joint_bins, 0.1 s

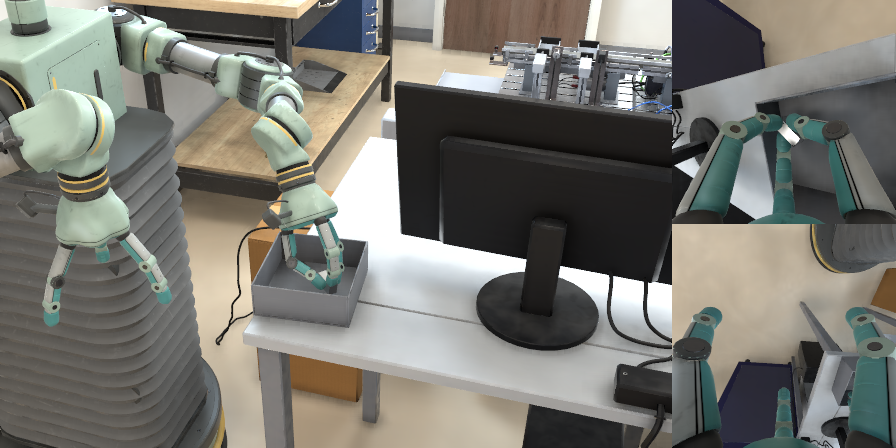R joints 116 73 -96 109 -125 132 103, 399 -422 988, 0 1 -100, 42 91 1, 142, tips 0 -82 147, 71 41 147, -71 41 147. L joints 83 -6 -78 64 -141 80 -113, 631 -188 889, 42 -37 -83, -88 -38 -28, 10, tips 0 12 146, 9 -6 144, -15 -9 146. Torso joints 267. Camera 962 -1150 1622, -26 81 -53, 95 31 -1

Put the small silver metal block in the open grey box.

128 128 128 128 128 128 128 255 128 128 128 128 128 128 128 128 128 127 128 128 128 128 127 128 1 128 128 128 128 128 128 128 128 128 128
